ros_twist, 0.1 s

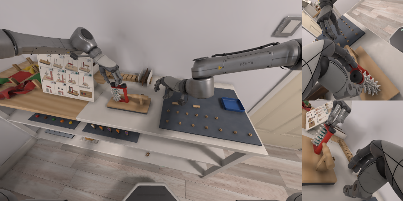R 577 -52 134, 31 28 -91, 66 62 42, 40, tips 14 23 134, 26 79 135, 7 79 136, -11 43 71. L 631 219 165, -1 2 -100, 30 95 1, 40, tips 14 -23 134, 26 -79 136, 7 -79 135, -11 -43 71. Base. Head 0 46. Camera 137 1 530, 70 0 -72, 0 -100 0

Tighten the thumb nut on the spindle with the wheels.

right_twist: {linear: {x: 0.000, y: 0.000, z: 0.000}, angular: {x: 0.00, y: 0.00, z: 0.00}}
right_gripper: {position: 0.040}
right_thumb: {thumb_x: 0.000, thumb_y: 0.000, thumb_z: 0.000}
right_index: {index_x: 0.000, index_y: 0.000, index_z: 0.000}
right_middle: {middle_x: 0.000, middle_y: 0.000, middle_z: 0.000}
right_ring: {ring_x: 0.000, ring_y: 0.000, ring_z: 0.000}
left_twist: {linear: {x: 0.004, y: -0.002, z: -0.005}, angular: {x: -0.02, y: -0.02, z: 1.77}}
left_gripper: {position: 0.040}
left_thumb: {thumb_x: 0.000, thumb_y: 0.000, thumb_z: 0.000}
left_index: {index_x: 0.000, index_y: 0.000, index_z: 0.000}
left_middle: {middle_x: 0.000, middle_y: 0.000, middle_z: 0.000}
left_ring: {ring_x: 0.000, ring_y: 0.000, ring_z: 0.000}
cmd_vel: {linear: {x: 0.000, y: 0.000}, angular: {z: 0.00}}
head: {pan: 0.00, tilt: 0.00}
